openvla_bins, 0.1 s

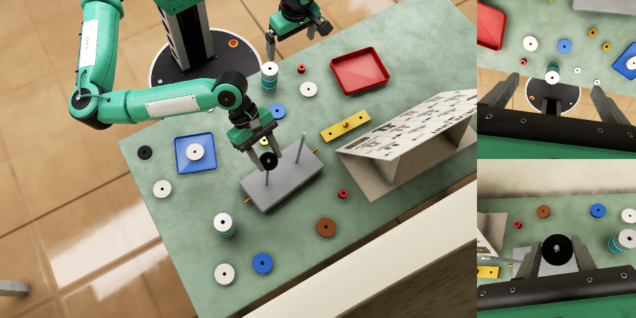R 75 2 970, 45 75 49, -78 59 -19, 46. L 135 -293 997, 5 36 93, -86 49 -14, 110. Base. Camera 1155, -5 -36 -93

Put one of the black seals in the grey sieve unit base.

128 130 132 128 128 128 83 128 128 128 128 128 128 255 128 128 128
